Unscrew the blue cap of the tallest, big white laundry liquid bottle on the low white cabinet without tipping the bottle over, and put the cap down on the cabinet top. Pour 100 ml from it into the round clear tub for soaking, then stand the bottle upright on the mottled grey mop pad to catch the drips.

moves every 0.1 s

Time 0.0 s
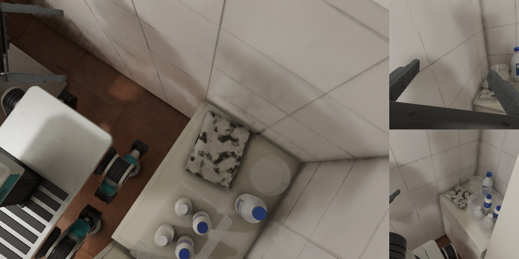C583 R430678316600507496494537407128e338591295

hold
R507498495503503498500
R518496486507508494500
R534493472515516490500
R548493458525523486500
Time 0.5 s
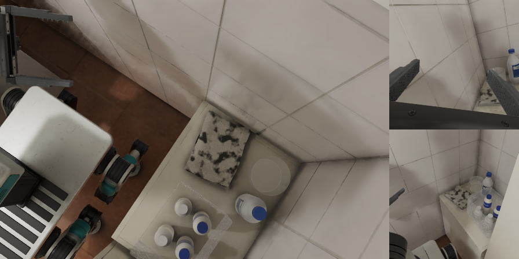C583 R437676310599501486487547413128e339593300

R557495447535527483500
R560499440543528481500
R558504438550528480500
R556508436556527479460
R552512438559526476460
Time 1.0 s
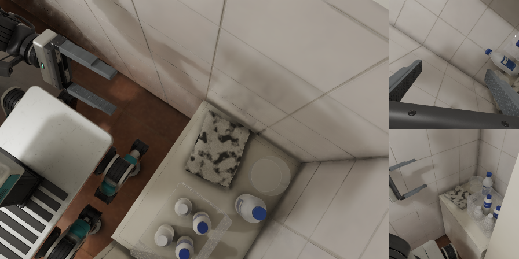C583 R461677286585498447482593469108e352604315

R548515441560526474460e547504506
R545517446559526471472
R543517451558527470500
R542516455556528468500
R541515458555529466500
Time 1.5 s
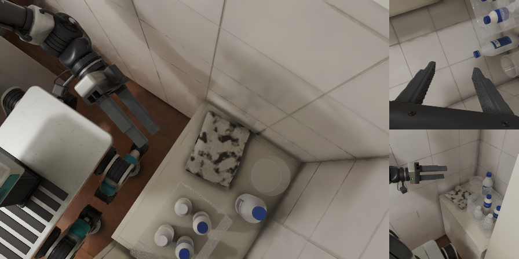C583 R479684264562522425528583548070e372605316

R541514461553530465500
R542513463551531464500
R543512464548533463500
R544511464545534463500
R544510464543536464500
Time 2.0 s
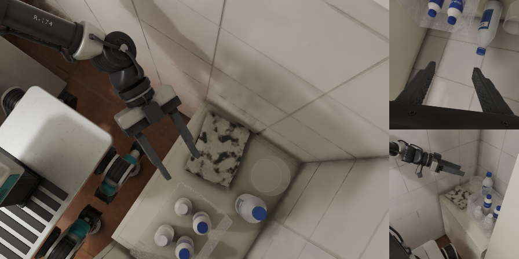C583 R497689248545548424583511555070e391604310

R544509464541537466500
R542510464539538468500
R541512464538538471500
R538515465536538474500
R535517467534537477500e545503451
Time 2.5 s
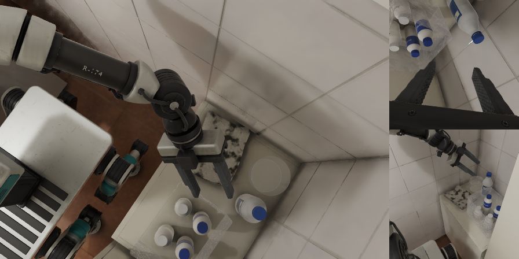C583 R514694233531571436589455493070e412606296

R530519471532535481500e541504450
R527519475531533485500e537506449
R524519479531530488500e533507450
R522519484530527491500
R520517487529524493500
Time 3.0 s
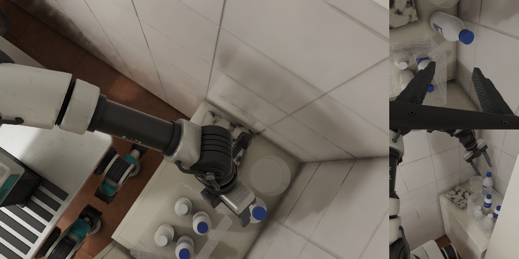C583 R525702224521589459563456436070e428609275

R518515491528521494500
R517511493527519495500
R515508495526517496500
R515505497525515497500
R514502498524512497500
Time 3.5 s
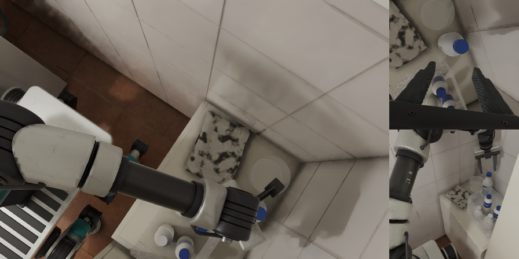C583 R531706221520597489540482410070e436613257

R513498499521510497500
R511497499518508497500
R508497499513505497500
hold
R501499500503501499500
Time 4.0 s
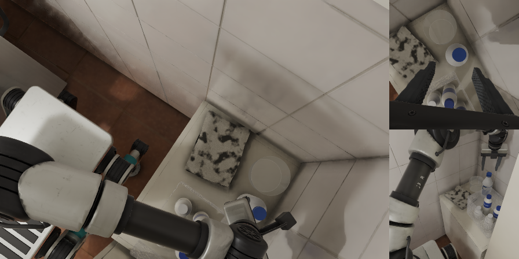C583 R535705221523597507531500405070e438616245

hold
hold
R500500500
R501500500500500500488
R504504499
R508510498500500499500
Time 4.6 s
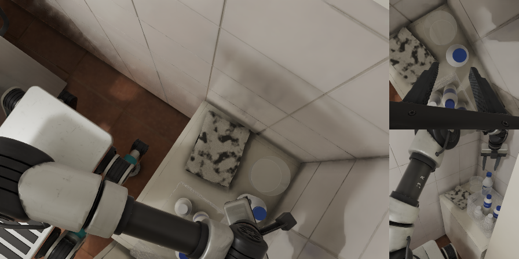C583 R535705221523597508531500405058e438616245

R514519498501499498500
R518526498501499497500
R517530499
R514530500
R509526502
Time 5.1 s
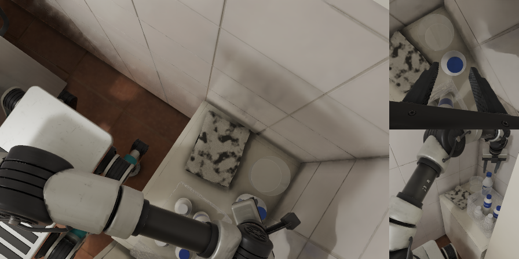C583 R541714220525596509532500405058e443625242

R507520502
R504514501
R503509501
hold
R501502500
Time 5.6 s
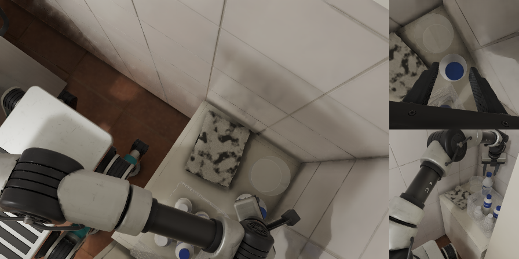C583 R543721221526596509532500405058e445629242

hold
R500501500500500500460
R500500500500500500460
R500500500500500500460
R500500500500500500467
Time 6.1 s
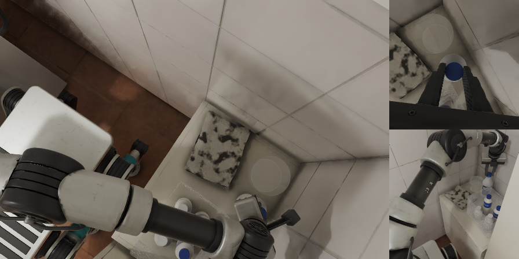C583 R543722221526596509532500405032e445629242

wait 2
R499497501
R498494501499500498500
R495490503497500495500
R491485506494501491500
R485486510491500487500
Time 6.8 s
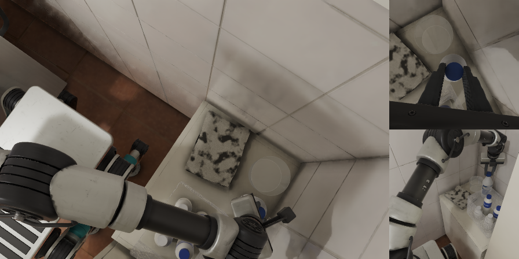C583 R543720221529595507532498405032e442623245

R480488513489500484500
R478493514487500482500
R477499515487500481500
R478506513486501480500
R478512512486501480500
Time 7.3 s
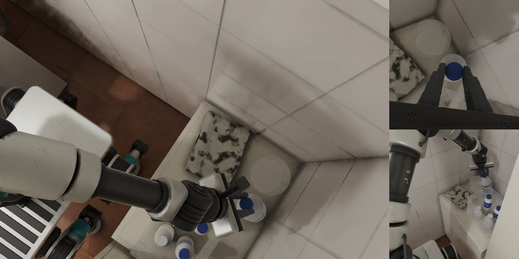C583 R534718227554584491527472408032e429604254

R479517511486500481500
R481520510487500482500e503502478
R486521509489500483500
R492520508491500485500
R499517503494500489500
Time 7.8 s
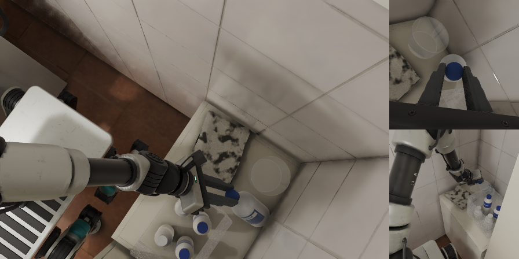C583 R527727232572565477517451415032e430605248

R503514498496500493500
R505509496
R504507497
R503506497499500500500
hold
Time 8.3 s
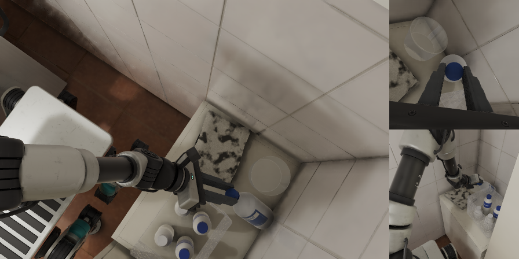C583 R527730232576560475514447416032e433609247

hold
hold
R504507495
R506510494
R507511494
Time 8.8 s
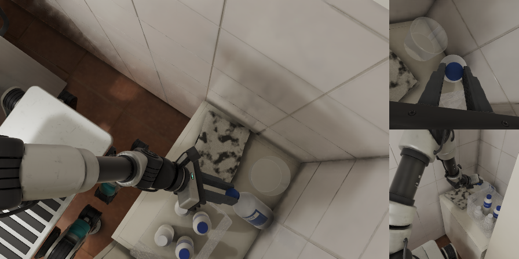C583 R528730232576559475514447416032e433609247

R507512493
R507513492499499501500
R507513491498497502500
R507513491495494504500
R507514491492491507500
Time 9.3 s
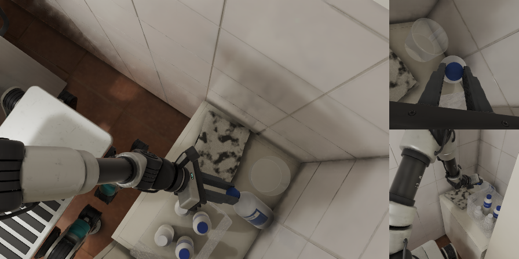C583 R528729232577559477518445418032e434609246

R507514491489487509500
R506514490487485510500
R506515489485484511500
R505515488484483511500
R505515488483482512500
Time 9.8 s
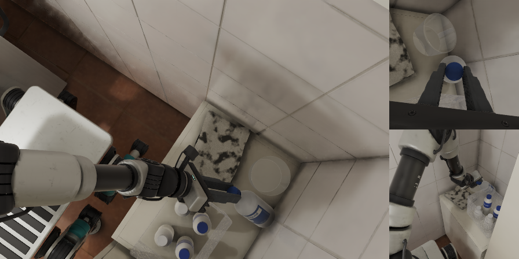C583 R529730233575564484541436435032e433608246

R505515488483482512500
R506515488483482512500
R506515488483483511500
R506515488487488508500
hold
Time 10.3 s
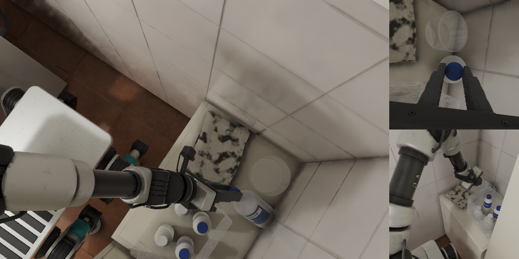C583 R528730233570571490563433461032e431606245

hold
hold
R505514488493495504500
R505514488487488508500
R504513489479477513500
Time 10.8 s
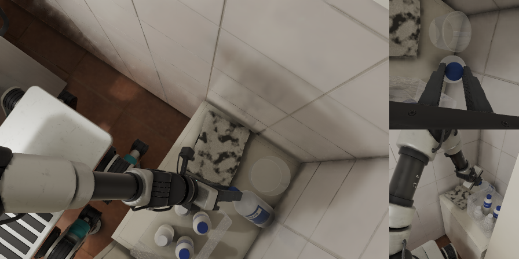C583 R528730233567574491570434472032e431606245

R503511490473469517500
R502510491469464519500
R502509491467462520500
R502509492466461520500
R502509492466460520500
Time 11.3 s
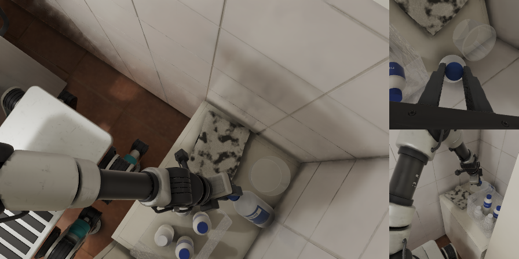C583 R528730233550586489582457538032e431606246

R502508492467460519500
R503508492467460519500
R503508492468460519500
R503508493467460520500e514519513
R503508493468459520500e513519514
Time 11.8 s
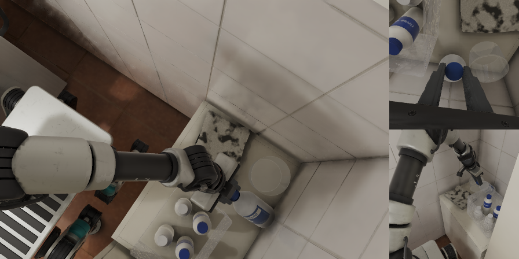C583 R527730232534590474549506587032e434610250

R504508493468459520500e513519516
R504508493468459519500e511518519
R504508493468459519500e510518521
R504508493468459519500
R504508493468459520500
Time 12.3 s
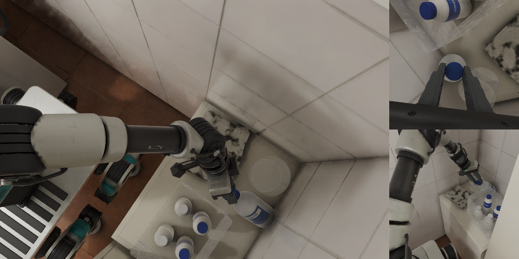C583 R527730232530583454488551585032e437615257

R504508493468459520500
R504508493469458520500
R504507493469458520500
R505507493469458520500
R505507493469459520500
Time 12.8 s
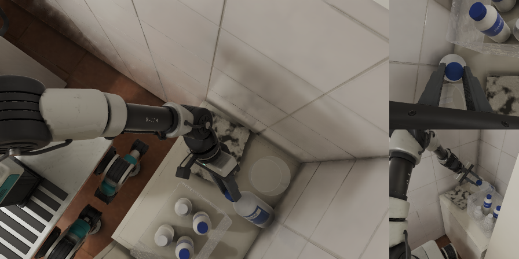C583 R527729232539569440433567533032e437618267

R505507493470460520500e500507517
R505508494474465517500
R505508494480472514500
R505508494487483509500
hold
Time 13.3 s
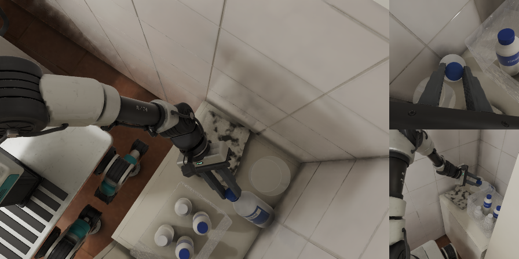C583 R527729232551559438417553483032e436619273

hold
hold
R502505495
R500500496
R497492499502499502500
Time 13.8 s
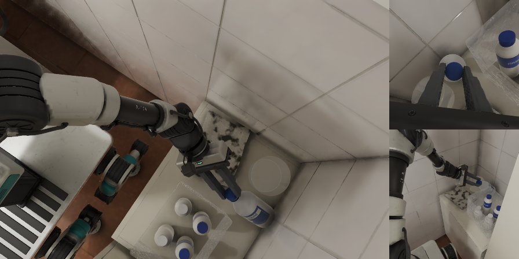C583 R527729232552559438417553481032e435618274

R495483500503499504500
R497476500506500509500
R503472496508501512500
R510474492510501515500
R514477491511500517500
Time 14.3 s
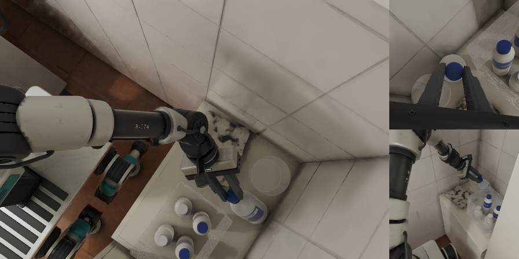C583 R527721231540574446409540487032e433611263

R516481490512499517500
R518486489512499518500
R519491488513499518500
R519495488513499517500
R518500489512499516500
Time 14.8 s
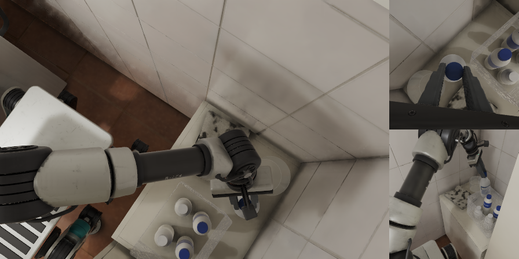C583 R534717226517591462401515492032e440619244

R518503489511500515500
R515507491509500512500
R511511493507500509500
R506513496
R503514498
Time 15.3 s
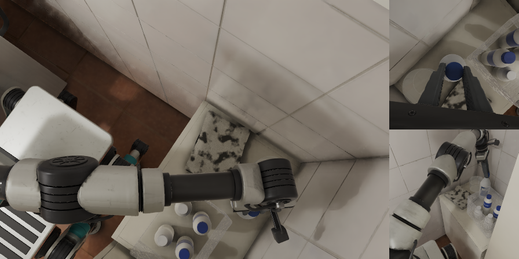C583 R539721223503596472400501493032e449643241

R501512499
R500512499500500500500
hold
hold
R501513499500494500500
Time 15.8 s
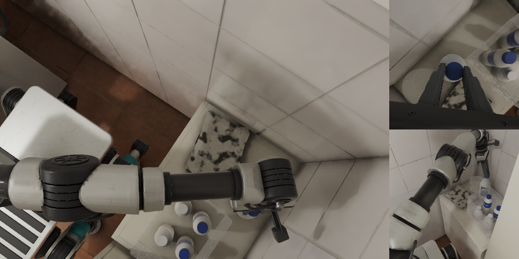C583 R539721223503596472400501492032e450645241

R501513499500487500500
R501512499500476500500
R500512499500466500500
R500512499500459500500
R499512499500456500500
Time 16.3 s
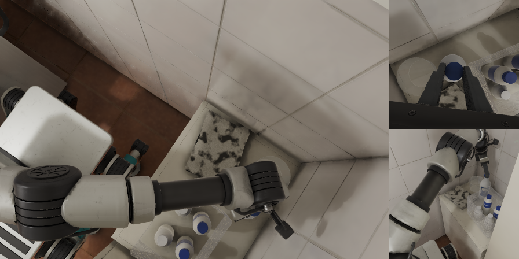C583 R540721223513596475411500454032e446633237

R499512499500461500500
R499512499500468500500e490487474
R498507499500479501500e495495481
R499500499e496497489
R499490499e497495497
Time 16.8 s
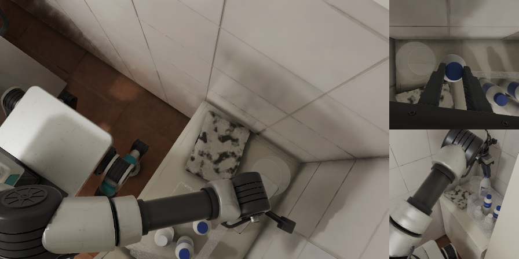C583 R540721223521596481433500425032e441626228

R499480499
R499474499
R499476500
hold
hold
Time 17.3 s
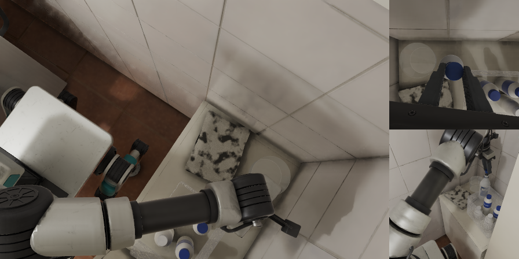C583 R539712223521596481434500425032e439623228

hold
hold
R496500505
R491501511501499500500
R481503522501498500500
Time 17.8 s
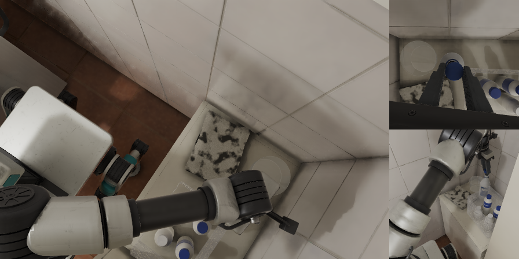C583 R538712225521596481434500425032e439621229

R472506531501497500500
R464511538500496501500
R459517541500496501500
R457526538500496501500
R456534535500496500500
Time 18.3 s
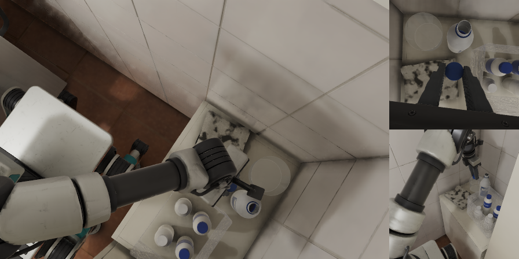C583 R523719240522596483438500422032e432610232

R455539533501496501500
R456542532501497501500
R456543531501497501500
R457543530500497500500e502498521
R459544528500497500500
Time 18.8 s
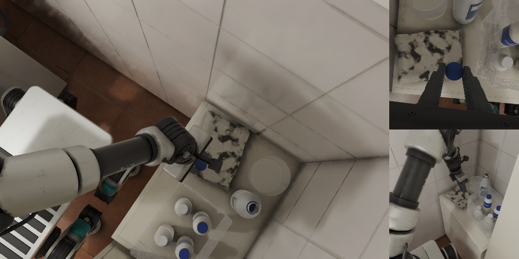C583 R505736253523596484442500419032e430606240

R463545524500497500500
R469548519
R474550514
R479552510
R482551507
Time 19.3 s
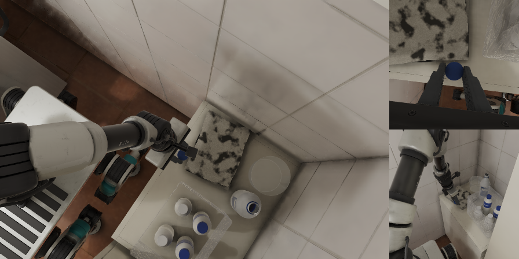C583 R493757260523596485444500417032e435611251

R486546505
R489540504
R493530502
R496522501
R499514500
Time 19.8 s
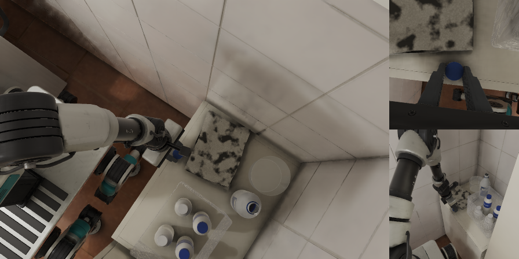C583 R489771261523596485444500417032e440621263

R500509500
hold
R500502501500500500518
hold
hold
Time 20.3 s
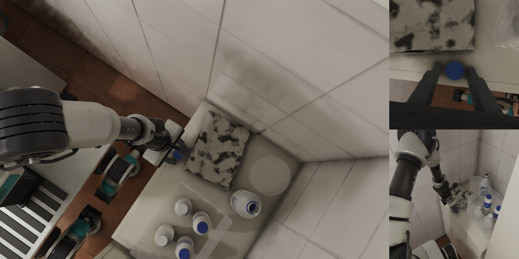C583 R489773261523596485444500417050e441623264

R500500500
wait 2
R500495500500500500510
R500488499
R499476499
R500466499
